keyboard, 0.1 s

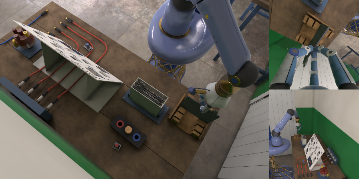R 319 668 243, 0 100 0, 58 0 82, 0, tips 0 -11 146, 5 4 145, -6 4 145. Base. Camera 1629, 6 91 41, 100 -7 0

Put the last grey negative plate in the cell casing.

> r12 w1 z18
